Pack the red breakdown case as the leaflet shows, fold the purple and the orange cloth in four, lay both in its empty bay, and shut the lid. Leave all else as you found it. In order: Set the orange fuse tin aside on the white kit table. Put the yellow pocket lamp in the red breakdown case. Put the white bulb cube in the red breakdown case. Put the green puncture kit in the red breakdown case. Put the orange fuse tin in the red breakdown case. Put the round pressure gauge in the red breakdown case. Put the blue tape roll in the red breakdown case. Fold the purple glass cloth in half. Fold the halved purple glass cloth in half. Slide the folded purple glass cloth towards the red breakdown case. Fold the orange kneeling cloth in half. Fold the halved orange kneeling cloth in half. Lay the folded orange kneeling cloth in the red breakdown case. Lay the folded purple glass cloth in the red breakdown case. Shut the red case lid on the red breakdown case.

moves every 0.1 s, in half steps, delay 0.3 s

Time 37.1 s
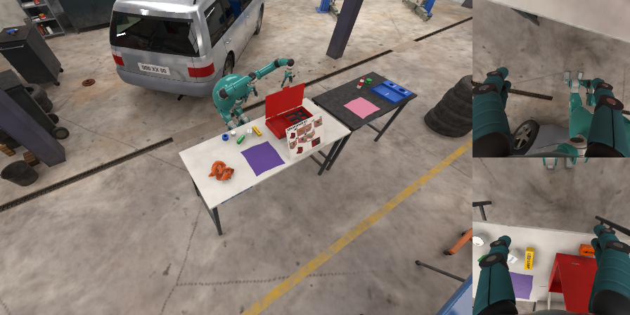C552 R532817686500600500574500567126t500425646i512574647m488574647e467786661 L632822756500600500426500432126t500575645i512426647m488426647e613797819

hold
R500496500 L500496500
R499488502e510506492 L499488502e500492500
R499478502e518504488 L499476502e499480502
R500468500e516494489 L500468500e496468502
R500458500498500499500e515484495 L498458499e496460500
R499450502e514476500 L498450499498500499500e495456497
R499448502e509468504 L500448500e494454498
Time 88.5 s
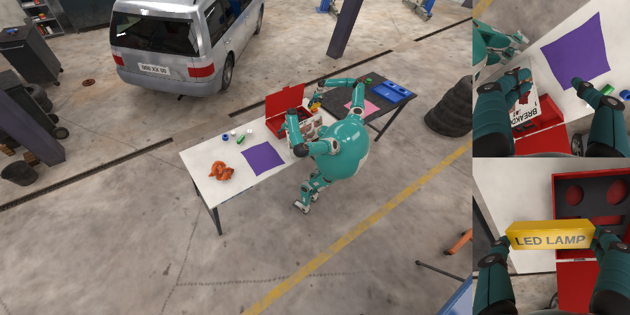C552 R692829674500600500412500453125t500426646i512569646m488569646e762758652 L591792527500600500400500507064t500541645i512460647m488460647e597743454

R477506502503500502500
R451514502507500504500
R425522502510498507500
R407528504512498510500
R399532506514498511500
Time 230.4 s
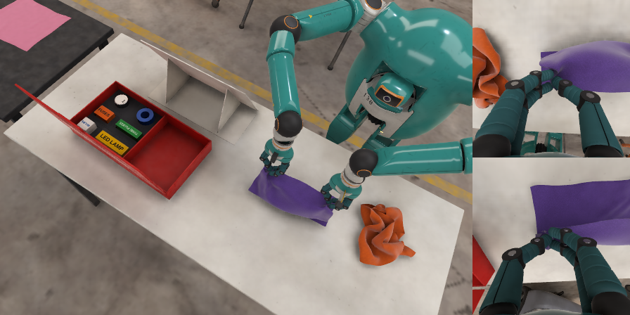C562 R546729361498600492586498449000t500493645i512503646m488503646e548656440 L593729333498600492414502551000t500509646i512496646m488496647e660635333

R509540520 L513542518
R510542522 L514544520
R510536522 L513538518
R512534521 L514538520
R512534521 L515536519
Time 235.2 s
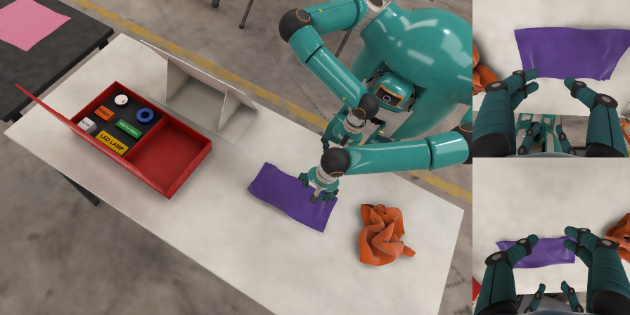C562 R599724375497600491586498448040t500471645i512528646m488528646e553647435 L578724340507600507415502552040t500529645i512472646m488472646e645645341

L495504496 B546493500
B536495499
B519497499
hold
hold
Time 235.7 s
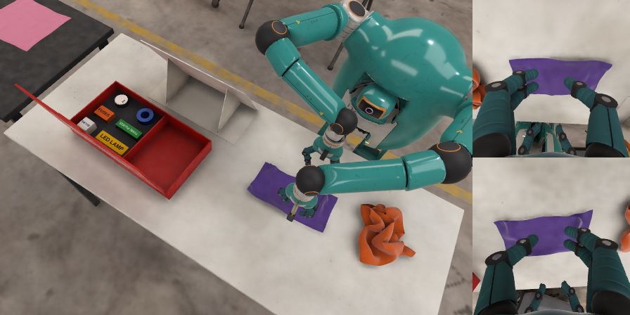C562 R581724361497600491586498448040t500471645i512528646m488528646e537647423 L560725327507599508415502552040t500529645i512472646m488472646e630645329

hold
hold
hold
hold
hold
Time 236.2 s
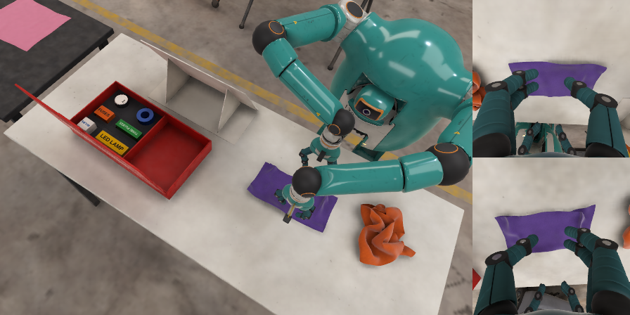C562 R580724361497600491586498448040t500471645i512528646m488528646e533647420 L559724326507600507415502552040t500529645i512472646m488472646e626645326

hold
hold
R499504498 L501504502
R495524499500498500500 L506524510500498500500
R491548496500496500500 L511546524500496500500
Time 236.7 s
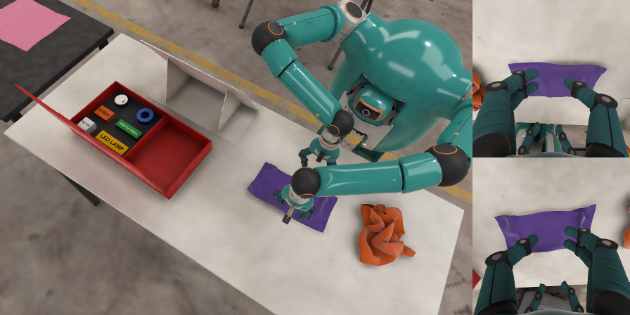C562 R580724361497600491586498448040t500471645i512528646m488528646e533647420 L558724326507599507415502552040t500529645i512472646m488472646e626645326

R486564492500494500500 L515562531500496500500
R483570491500494500500 L516566532500494500500
R484572493500494500500 L517568534500494500500
R487568494 L516568532500494500500
R491556496498498501500e501528495 L510558522
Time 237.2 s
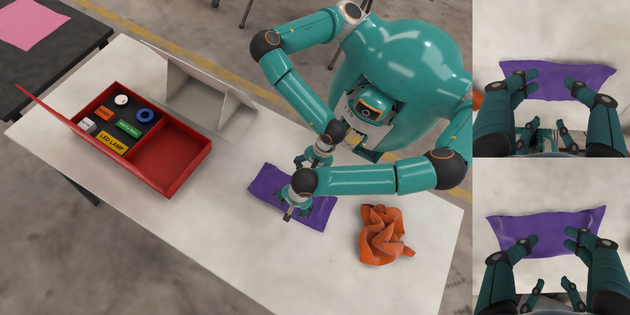C562 R577735359497600491587498451040t500471645i512528646m488528646e532653419 L561734331507599507413502550040t500529645i512472646m488472646e626648325

R496542498 L504548511
R499536498 L503540505
R498534501 L501536502
R498522501 L500522500
Ri500500501 L500508500
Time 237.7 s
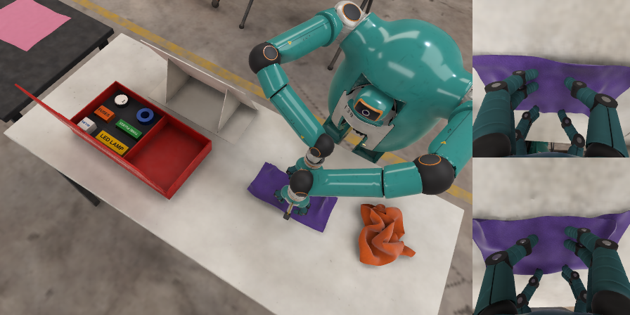C562 R575750358497600491588498453040t500471645i512528646m488528646e532662417 L563750337507599508412502547040t500529645i512472646m488472646e624655325

L500508500500500500500
Li500500501
Rt500501500 Lt500500501
Lt500498500m500501500
Rt500504500i500497501m500496500 Lt500493499i500505500m500505499
R498508501 Lt500484495i500513497m500513497
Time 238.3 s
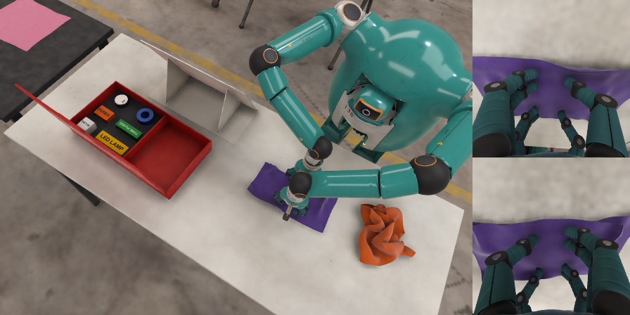C562 R575753358497599490588498453040t500470645i512528646m488528646e533665417 L563753337506600507412502547040t500529645i512472646m488472646e623658326

Rt500504500i500496501m500496500 Lt500475490i500521494m500520494
Rt500504500m500496500 Lt500474489i500522493m500521493
Rt500504500i500496500m500496500 Lt500481492i500518495m500517495
R498508504t500504500m500496500 Lt500487495i500515496m500512496
Rt500504500i500496500m500496500 Lt500489496i500513497m500512497
Rt500504500i500497501m500496500 Lt500487495i500514496m500513496
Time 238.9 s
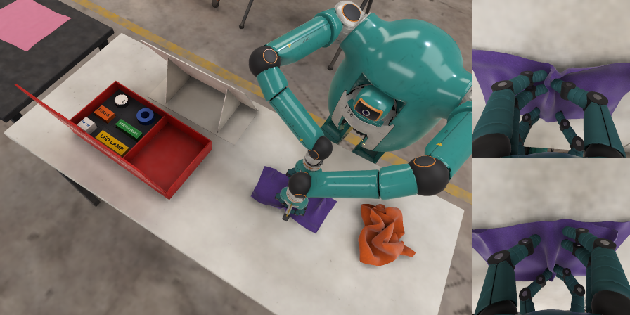C562 R575753358498599490588497453032t500475645i512525646m488523646e532665417 L564754337507600507412503547000t500506637i512488641m488490641e623658326

Rt500504500i500497501m500496500 Lt500486494i500514495m500513495
Rt500504500i500497501m500496500 Lt500485492i500515494m500514494
Rt500504500i500497501m500496500 Lt500484492i500516494m500515494
Rt500504500i500497501m500496500
Rt500504500i500497501m500496500 Lm500515493
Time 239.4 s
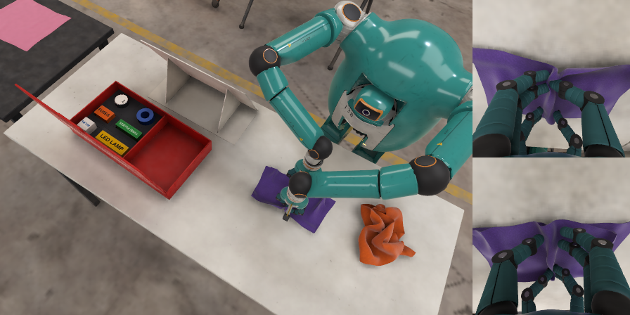C562 R575753358497599490588498453021t500481645i512521646m488517646e533665417 L564753337506600507412502547000t500506640i512489643m488491643e623658326

Rt500504501i500497501m500496501 Lt500483491i500517493m500516493
Rt500504501i500497501m500496501
Rt500504500i500497501m500495500 Lm500517492
Rt500505500i500496501m500494500 Lt500482490i500518492
Rt500505500m500493500
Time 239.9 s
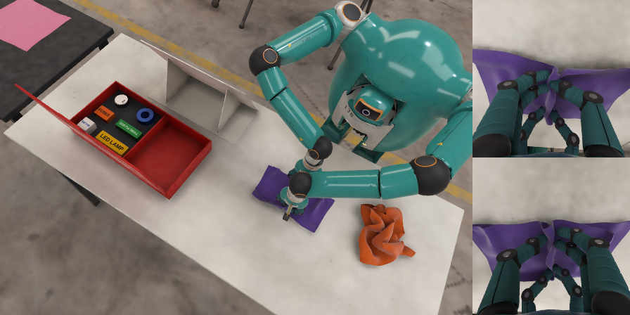C562 R575753358498599490588497453011t500486645i512517646m488512647e532665417 L564753337506600507412502547000t500506641i512490644m488491644e623658326

Rt500505500i500496501
Rt500501499i500501500m500492499
Rt500508496i500495498m500492496
Rt500520490i500486494m500484491
Rt500529484i500478491m500478487
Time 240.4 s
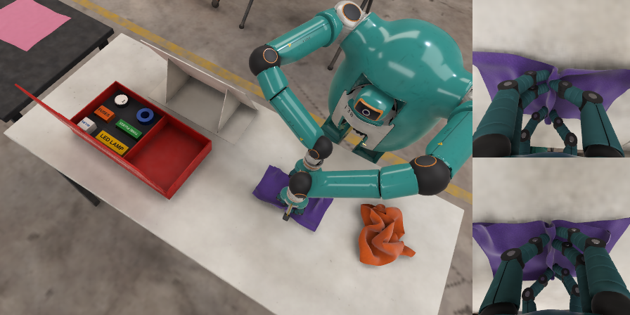C562 R575752358497599490588498453005t500489647i512514647m488507648e533665417 L564753337506600507412502547000t500505641i512490644m488491645e623658326

Rt500529482i500478490m500476486
R499506503i500480491
R499504503 L499504498
R499502503t500528483 L499502498
R499500503 L500500500
R499500503 L502500499
R499500503
Lm500518492
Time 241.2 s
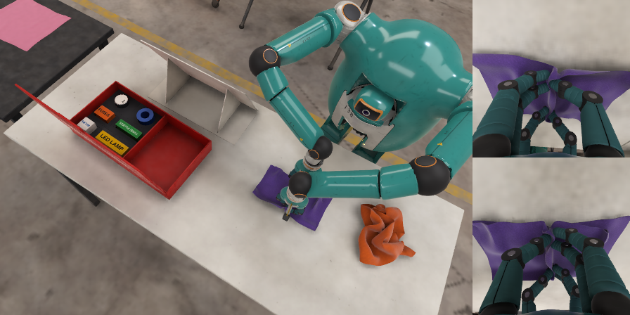C562 R575752358497599490588498453000t500492645i512510645m488505647e533665417 L563753337506600507412502547000t500506641i512490644m488491645e623658325

hold
hold
R504476500 L502478496t500481489i500518492
R509446495 L505452493
R513422490500502500500 L506426490500502500500m500517491e518446495
R519414489502504499500 L512418489500504500500m500518491
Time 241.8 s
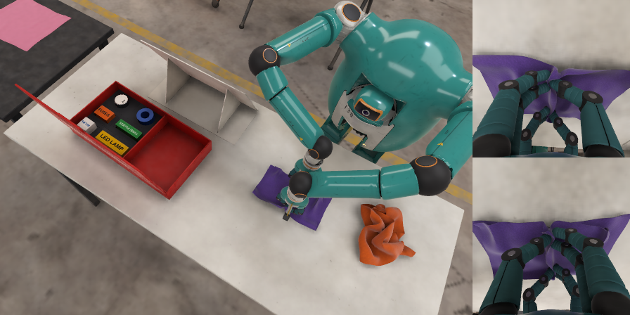C562 R574752358497599490588498453000t500492645i512509645m488506647e532665417 L564753337506600507412502547000t500506641i512491644m488492645e624657325

R528414480502506499500e519448485 L519414480500504500500
R539422468500508500500e530454471 L527420471500506500500
R551436457500512500500e541464458 L538430462500510500500t500480488
R564448450502514499500 L548440454500516500500
R568456445500516500500 L555448448500518500500
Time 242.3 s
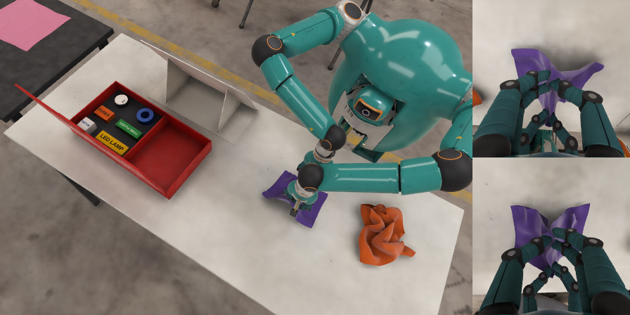C562 R578732355497600491587498451000t500492645i512509645m488506647e534653416 L567734335507600507413502549000t500506642i512492645m488492645e629644323

R570458442500516500500 L558452444500516500500
R569462443500516500500 L558456444500516500500
R568464445499516498500e572484452 L556458445500516500500
R559470455499512498500 L548464454500514500500
R546476464500510500500 L536474466500510500500
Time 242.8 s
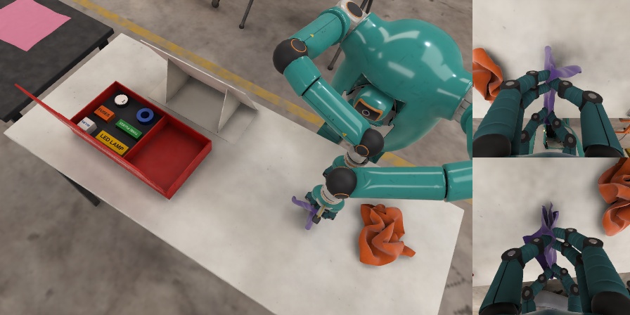C562 R594718342496600491580498440000t500492645i512509645m488506647e549646403 L580719323507600507420502560000t500506642i512492645m488492645e645634315

R526488481 L519486480497506499500
hold
R503500501
hold
hold
